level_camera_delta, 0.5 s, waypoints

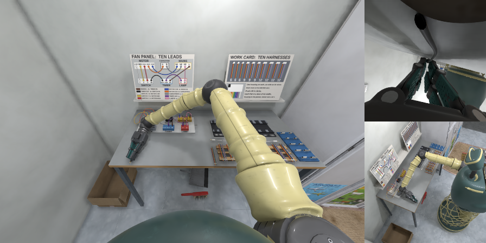R -293 605 409, -25 32 -91, 96 0 -26, 8. Base. Head -18 40. Camera 637, 0 64 77, 100 0 0

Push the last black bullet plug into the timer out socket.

R518426528520497497496 B500500500
